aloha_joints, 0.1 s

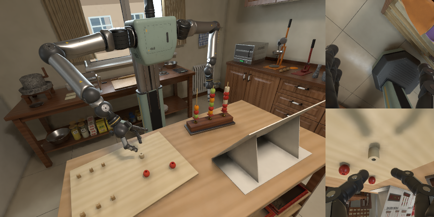R joints 84 86 -121 110 -24 1 -25, 460 -390 922, 41 36 -84, -66 75 0, 36, tips 0 -28 145, 23 103 129, 0 26 147, -23 98 133. L joints 58 93 -128 121 -12 -30 -146, 207 440 811, 17 2 -99, 49 -87 7, 126, tips 0 76 145, 23 -74 147, 0 -74 147, -23 -74 147. Torso joints 856. Base. Camera 1011 -546 1431, -75 44 -50, 55 83 -9
[1.015, 1.621, -2.237, 2.120, -0.208, -0.524, -2.550, 1.00, 0.000, 0.076, 0.145, 0.023, -0.074, 0.147, 0.000, -0.074, 0.147, -0.023, -0.074, 0.147, 1.460, 1.507, -2.115, 1.914, -0.414, 0.023, -0.435, 0.29, 0.000, -0.028, 0.145, 0.023, 0.103, 0.129, 0.000, 0.026, 0.147, -0.023, 0.098, 0.133, 0.856, 0.000, 0.000, 0.000]

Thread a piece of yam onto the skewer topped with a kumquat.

[1.015, 1.621, -2.237, 2.120, -0.208, -0.524, -2.550, 1.00, 0.000, 0.076, 0.145, 0.023, -0.074, 0.147, 0.000, -0.074, 0.147, -0.023, -0.074, 0.147, 1.455, 1.513, -2.109, 1.883, -0.417, 0.051, -0.452, 0.29, 0.000, -0.027, 0.145, 0.023, 0.102, 0.129, 0.000, 0.026, 0.147, -0.023, 0.102, 0.129, 0.856, 0.000, 0.000, 0.000]
